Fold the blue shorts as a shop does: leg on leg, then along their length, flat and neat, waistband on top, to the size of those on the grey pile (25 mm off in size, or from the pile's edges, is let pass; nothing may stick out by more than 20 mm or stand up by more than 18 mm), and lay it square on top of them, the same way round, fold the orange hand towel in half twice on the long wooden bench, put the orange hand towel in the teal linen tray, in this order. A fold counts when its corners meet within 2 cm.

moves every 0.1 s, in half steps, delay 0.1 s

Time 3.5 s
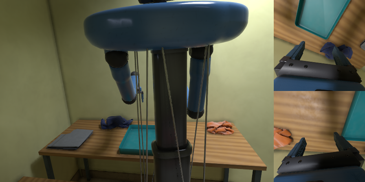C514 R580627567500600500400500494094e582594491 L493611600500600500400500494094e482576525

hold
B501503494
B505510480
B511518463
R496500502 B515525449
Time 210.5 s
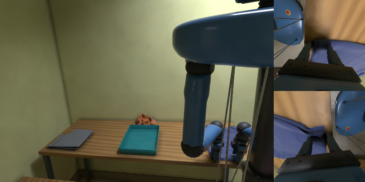C514 R646675484501598521480521404050e678609399 L615675492508598518518481596055e556609423

hold
L500500500
L500500500
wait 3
L498500499
hold
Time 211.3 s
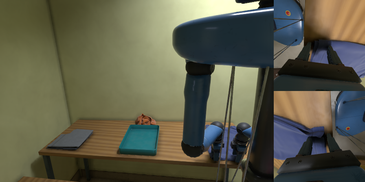C514 R646676484501598521480521404050e678609399 L615676492506598518519481596055e557609424

hold
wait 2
R500502500
R500504500 L499502502
L499504502
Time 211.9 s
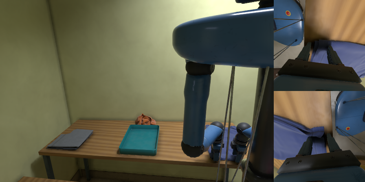C514 R646676484501598521480521404050e678609399 L615676492506598518519481596055e557609424

R500502500 L502504501
R499504502
L500502500
hold
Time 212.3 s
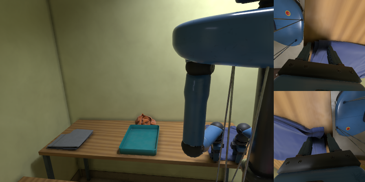C514 R646677484501598521480521404050e678609399 L615677492506598518519481596055e557610424

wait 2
L500500500
R500502500 L500502500
R502504501 L502504501
R502504501 L502504501
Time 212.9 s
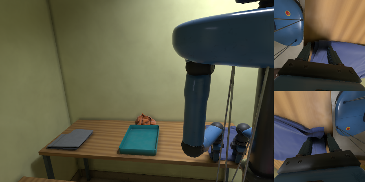C514 R646677484501598521480521404050e678609399 L615678492506598518519481596055e557610424

R500504500 L500504500
R500504500 L500504500
R499504502
hold
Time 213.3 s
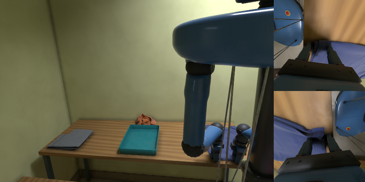C514 R646678484501598521480521404050e678609400 L615678492506598518519481596055e557610424

hold
R500504503502500501484 L500504503501500498479
R501504506 L501504508
R501504508 L503504510
R501502508
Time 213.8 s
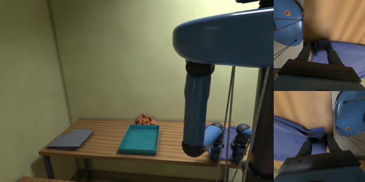C514 R646678484501598521480520404051e678610400 L615678492506598518519481596056e557610424

L501502508
hold
R500500500500500500497 L500498500500500500497
R500500497500500500490 L498498499500500500490
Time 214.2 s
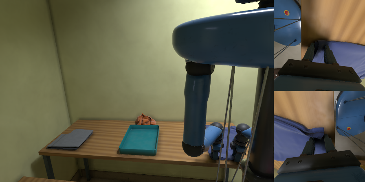C514 R646678486501598521480521404034e677610400 L616678494507598518519481596034e558610425

hold
R500500500500500500509 L500500500500500500509
hold
hold
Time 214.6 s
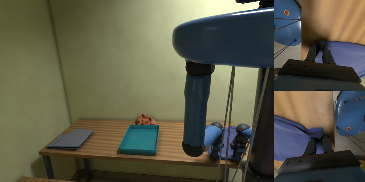C514 R646678485501598521480521404025e677610400 L616678493507598519519480596025e558610425

hold
hold
hold
hold
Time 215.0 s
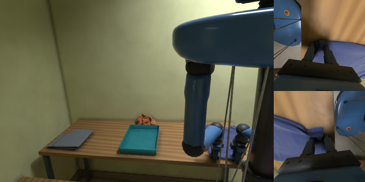C514 R646678485501598521480521404034e677610400 L616678494507598518519481596034e558610425

R500500503500500500490 L500502503500500500490
R502502507500500500490 L502504507500500500490
R502504507500500500490 L502504507500500500490
R501504506 L501504506
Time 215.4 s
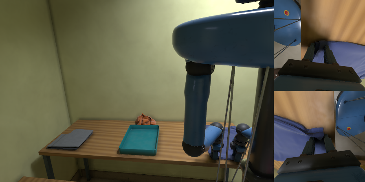C514 R646678486501598521480521404034e677610401 L616678494507598518519481596034e558610425

R501504506502500501490 L501504506500500500490
L500502503500500500490
hold
R500502500
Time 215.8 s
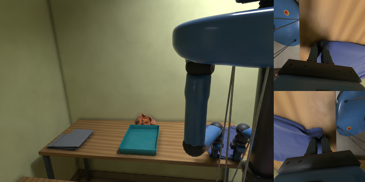C514 R647679486500598521480521404018e677610401 L616679495507598518519481596016e559610425

hold
hold
hold
R502502501498500499491 L499504502500500500492
R502504504498500499491 L499504504500500500492
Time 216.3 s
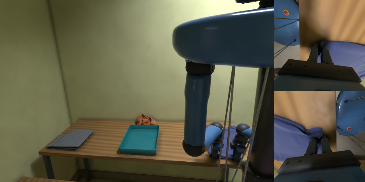C514 R647679486500598521480521404018e677610401 L616679495507598519519480596016e559610425

R501504506500500500491 L499504504500500500492
hold
R502504501500500500494 L499504502499500502494
R502504501498500499494 L499506502497500500495
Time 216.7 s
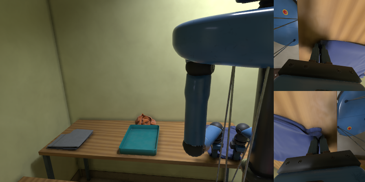C514 R647678487500598521480521404011e677610402 L616678495507598519519480596010e559610426

R503508500498500499500 L497506500497500500495
hold
R502508497
R502508497498500499490
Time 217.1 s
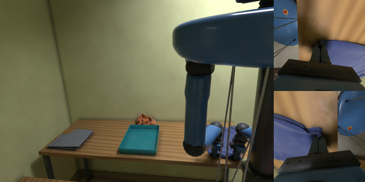C514 R646678487501598522480522404006e677610402 L616678496508598519519480596008e559610426

hold
hold
hold
R502504497497500500500 L497502498
R504498495494500501500 L497496498
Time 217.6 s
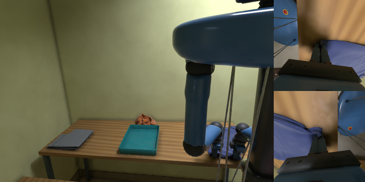C514 R646678488501597522480522405004e677610402 L616678496508598519519480596008e559610426

R502486494492500501500 L495484493495500503500
R502472494492500501500 L495472491492500504500
R501464496493500499500 L496464492493500502500
R501466496493500499500 L498464493493500502500
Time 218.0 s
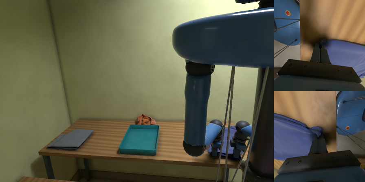C514 R647675487499598518480517404004e676610402 L616674495507599516519483597006e559610426

R502474494493498499500 L498474493
R501484496 L498484496
L498494499499500502500
L497498500
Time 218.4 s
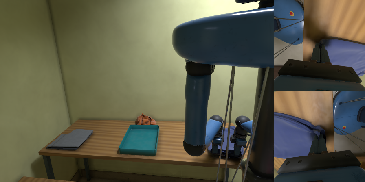C514 R647669486499599514481513403004e676610403 L616669494506599513519486597006e559610426

hold
hold
hold
R501494498 L497496498
R501488496501502498500 L498488496
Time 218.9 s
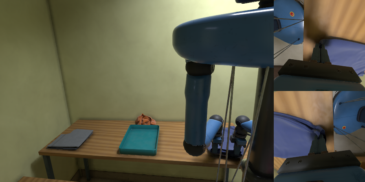C514 R646669486499599514481513403004e676610403 L616668494506599513519487597006e560610426

R499480492504502498500 L497478490503500500500
R499472489506500499500 L497470488507498498500
R495464486507500498500 L497462485508498499500
R494458485508502496500 L495458483508500499500
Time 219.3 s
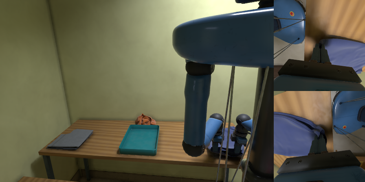C514 R646664485499599516480516403004e677610401 L616664492507599515519484597006e558610424

R497458485507502498500 L496456482508500499500
R498458483508500499500 L500456484508500499500
R498456483508500499500 L498456483508500499500
R498456483508500499500 L495456483508500499500
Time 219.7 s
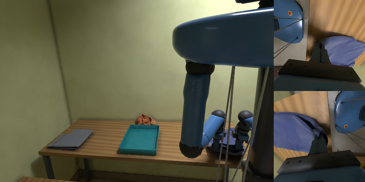C514 R645655481501597522480522405004e680609397 L615655489507597521518478596006e553609422

R497454485510500497500 L495458483510500497500
R498454483508502496500 L495458483510500497500
R497456485507502498500 L496458482507500498500
R497458485508500499500 L496456482507498498500
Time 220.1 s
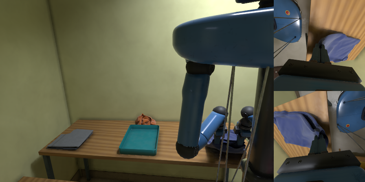C514 R645645478503596529480529406004e683608394 L614645485509596528518471594006e548608419

R496456482510500497500 L495456483508498499500
R496456482510500497500 L497456485508500499500
R496456482508500499500 L497456485508500499500
R498458483507500498500 L497456485508500499500
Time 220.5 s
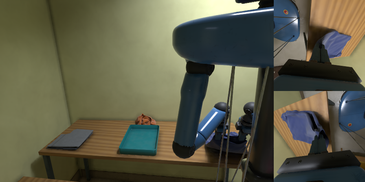C514 R644635474504593536480536409004e687607393 L613635481510594534517465592006e545607419

R498462486507500498500 L497460485508500499500
R497468488507502498500 L495466486508500499500
R499476492 L497476490
R499486494503500500500 L499486494
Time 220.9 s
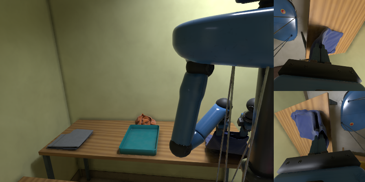C514 R643627471505591541480541411004e690607393 L613627478511591540517459590006e541606421

R500494497
R500498500 L500498500
hold
hold
